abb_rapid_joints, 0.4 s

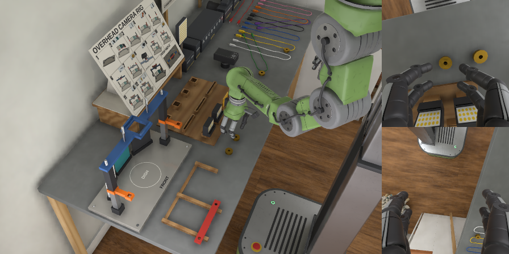R joints 89 -52 39 116 133 129 35, 84 -369 191, 0 0 -100, 98 17 0, 126, tips 18 -74 147, 18 74 147, -18 74 147, -18 -74 147. L joints -38 -14 39 55 151 96 87, 359 -23 43, 0 0 -100, 21 98 0, 46, tips 19 31 146, 18 -30 146, -18 -31 146, -18 31 146. Torso joints 847. Base. Camera 89 952 1133, 29 -62 -73, -90 -43 0
T_ROB_R: MoveAbsJ [88.6,-51.8,38.9,115.9,133.1,129.5,34.7], vmax, fine, tool0;
T_ROB_R: g_MoveTo 126.1;
T_ROB_R: Set_thumb [18.4,-73.9,146.7];
T_ROB_R: Set_index [18.4,73.7,146.7];
T_ROB_R: Set_middle [-18.4,73.7,146.7];
T_ROB_R: Set_ring [-18.4,-73.7,146.7];
T_ROB_L: MoveAbsJ [-38.2,-14.3,38.9,55.3,151.1,95.8,87.2], vmax, fine, tool0;
T_ROB_L: g_MoveTo 45.6;
T_ROB_L: Set_thumb [18.6,31.1,146.3];
T_ROB_L: Set_index [18.4,-30.5,146.4];
T_ROB_L: Set_middle [-18.4,-30.7,146.3];
T_ROB_L: Set_ring [-18.4,30.6,146.2];
Set_torso [846.7];
Set_base [0.0,0.0,0.0];

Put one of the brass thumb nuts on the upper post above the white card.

T_ROB_R: Set_middle [-18.4,73.6,146.7];
T_ROB_R: Set_ring [-18.4,-73.6,146.7];
T_ROB_L: MoveAbsJ [-38.0,-14.2,38.7,55.2,151.2,95.6,87.1], vmax, fine, tool0;
T_ROB_L: Set_thumb [18.6,31.4,146.3];
T_ROB_L: Set_index [18.4,-31.1,146.3];
T_ROB_L: Set_middle [-18.4,-31.2,146.2];
T_ROB_L: Set_ring [-18.4,31.0,146.1];
Set_base [0.0,-0.1,0.0];
